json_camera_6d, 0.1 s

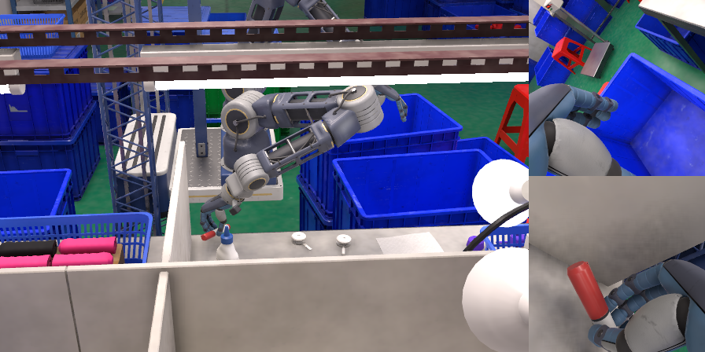R -135 147 1731, 1 89 46, -94 -16 31, 12, tips 13 26 104, 18 51 105, 3 50 105, -11 46 102. L 362 -171 1917, 0 89 46, -100 3 -5, 81, tips 13 10 103, 18 -89 104, 3 -89 105, -11 -90 102. Camera 980, -1 -89 -46
{"right": {"position": [-0.135, 0.147, 1.731], "rotation": [-0.347, 0.437, -0.830, -0.938, -0.155, 0.311], "gripper": 0.012, "thumb": [0.013, 0.026, 0.104], "index": [0.018, 0.051, 0.105], "middle": [0.003, 0.050, 0.105], "ring": [-0.011, 0.046, 0.102]}, "left": {"position": [0.362, -0.171, 1.917], "rotation": [0.056, 0.463, -0.884, -0.998, 0.029, -0.048], "gripper": 0.081, "thumb": [0.013, 0.010, 0.103], "index": [0.018, -0.089, 0.104], "middle": [0.003, -0.089, 0.105], "ring": [-0.011, -0.090, 0.102]}}

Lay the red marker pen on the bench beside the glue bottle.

{"right": {"position": [-0.135, 0.147, 1.731], "rotation": [-0.348, 0.437, -0.830, -0.938, -0.156, 0.311], "gripper": 0.000, "thumb": [0.014, 0.041, 0.099], "index": [0.018, 0.044, 0.102], "middle": [0.003, 0.045, 0.103], "ring": [-0.011, 0.046, 0.102]}, "left": {"position": [0.362, -0.171, 1.917], "rotation": [0.056, 0.463, -0.885, -0.998, 0.030, -0.048], "gripper": 0.081, "thumb": [0.013, 0.010, 0.103], "index": [0.018, -0.089, 0.104], "middle": [0.003, -0.089, 0.105], "ring": [-0.011, -0.090, 0.102]}}
